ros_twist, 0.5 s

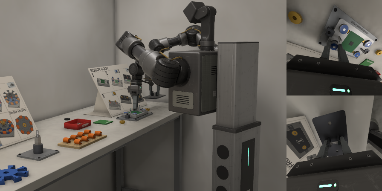R 581 -194 97, -1 0 -100, -94 -33 1, 37. L 543 0 47, -4 11 -99, -58 81 12, 24. Base. Camera -976 1394 430, 71 -68 -15, -69 -72 -1

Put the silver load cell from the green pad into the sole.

right_twist: {linear: {x: 0.000, y: 0.000, z: 0.000}, angular: {x: 0.00, y: 0.00, z: 0.00}}
right_gripper: {position: 0.000}
left_twist: {linear: {x: -0.003, y: 0.000, z: -0.005}, angular: {x: 0.00, y: 0.00, z: 0.00}}
left_gripper: {position: 0.001}
cmd_vel: {linear: {x: 0.000, y: 0.000}, angular: {z: 0.000}}
